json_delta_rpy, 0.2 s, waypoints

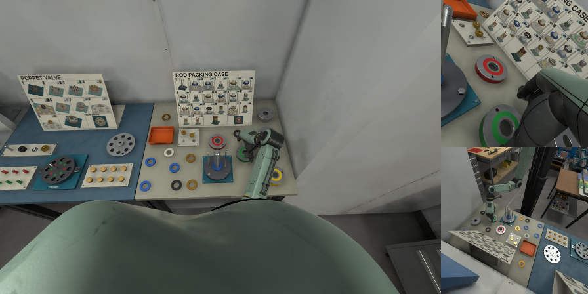R 573 221 60, -1 0 -100, 52 86 0, 79, tips 19 -10 148, 19 123 149, 8 53 90, -13 48 80. Base. Head 34 58. Camera 88 39 880, 44 30 -85, 56 -83 0

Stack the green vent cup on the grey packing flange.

{"arm": {"position": {"x": 3.7, "y": -1.9, "z": -5.0}, "rotation": {"roll": 0.0, "pitch": -0.5, "yaw": -0.2}, "thumb": {"thumb_x": 0.0, "thumb_y": -0.1, "thumb_z": 0.7}, "index": {"index_x": 0.0, "index_y": 0.2, "index_z": -0.1}, "middle": {"middle_x": 0.0, "middle_y": 0.0, "middle_z": 0.1}, "ring": {"ring_x": -0.2, "ring_y": 0.2, "ring_z": 0.0}}, "base": {"forward": 0.0, "left": 0.0, "turn_left": -0.1}, "head": {"pan": -0.1, "tilt": 0.0}}
